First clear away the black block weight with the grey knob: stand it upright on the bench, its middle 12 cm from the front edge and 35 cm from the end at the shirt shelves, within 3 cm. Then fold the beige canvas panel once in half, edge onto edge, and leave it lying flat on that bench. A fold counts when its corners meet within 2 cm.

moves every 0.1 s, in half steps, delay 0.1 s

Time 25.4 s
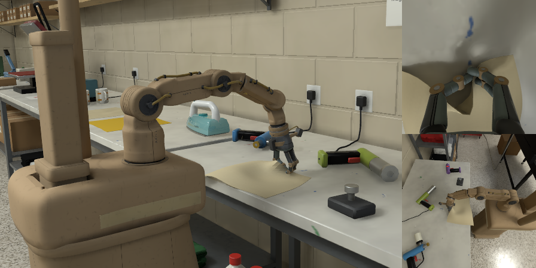C512 R562608619518598509559496419000t500499613i510503616m490510618e509534588

Rt500506499m500487497
Rt500505499i500497500m500489497
Ri500495499m500488497
Rt500508497i500494498m500487496
Rt500511495i500492496m500485494
Rt500514492i500489494m500482492
Rt500516490i500487493m500479490
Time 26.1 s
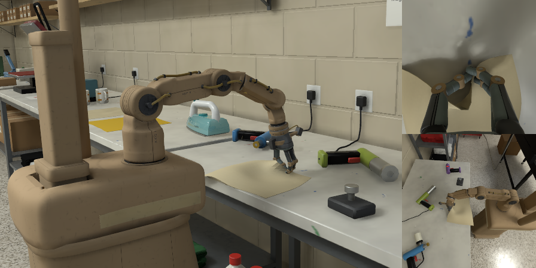C512 R562607619518598509559496419000t500498617i510502619m490509621e509534588

Rt500516490
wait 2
R502504498t500513492i500492496m500481492
R502502498t500500499i500504501m500494498
R502500498t500483505i500519504m500509501
Rt500477505i500523504m500514501
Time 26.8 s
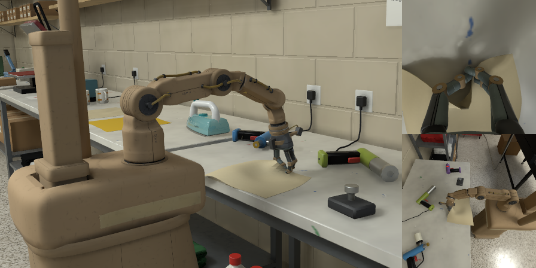C512 R562607619518598509559496419000t500498617i510500619m490509622e509533588

R502498500t500476505m500517502
R502496500t500487502i500512501m500516501
R504490500502500498500m500508501
R506480500506500496500m500501500
R508468501510500495500
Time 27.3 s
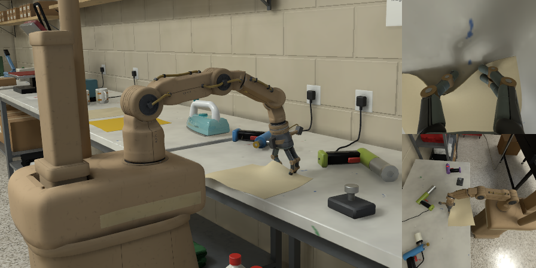C512 R562606619518598509559497419034t500475622i510522623m490525623e509532588

R508460503512500493500t500501500
R504454506509500491500m500498500
R499450508508500493500t500497500i500503500m500502500
R495448508506500496500t500491500i500509500m500508500
R493450509504500496500t500486500i500514500m500514500
